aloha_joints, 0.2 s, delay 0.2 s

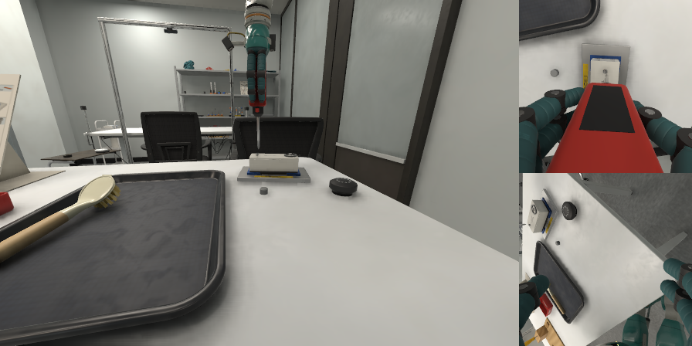R joints 135 116 -98 124 -50 58 -41, 437 -258 962, 23 60 -77, -27 -72 -64, 109, tips 0 -64 145, 12 63 146, -12 62 147. L joints 126 55 -77 55 -82 101 48, 655 235 963, 0 0 -100, 95 32 1, 35, tips 0 27 145, 12 -26 146, -12 -26 146. Torso joints 354. Base. Head 22 17. Camera 178 35 920, 88 36 -30, 38 -93 0
[2.197, 0.957, -1.335, 0.961, -1.429, 1.768, 0.832, 0.28, 0.000, 0.027, 0.145, 0.012, -0.026, 0.146, -0.012, -0.026, 0.146, 2.356, 2.017, -1.711, 2.163, -0.867, 1.011, -0.724, 0.87, 0.000, -0.064, 0.145, 0.012, 0.063, 0.146, -0.012, 0.062, 0.147, 0.354, 0.000, 0.000, 0.000, 0.389, 0.300]

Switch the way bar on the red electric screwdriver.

[2.196, 0.939, -1.339, 0.921, -1.423, 1.787, 0.811, 0.16, 0.000, -0.001, 0.134, 0.012, -0.002, 0.137, -0.012, -0.002, 0.137, 2.356, 2.018, -1.711, 2.164, -0.866, 1.011, -0.725, 0.87, 0.000, -0.064, 0.145, 0.012, 0.063, 0.147, -0.012, 0.062, 0.147, 0.354, 0.000, 0.000, 0.000, 0.390, 0.299]
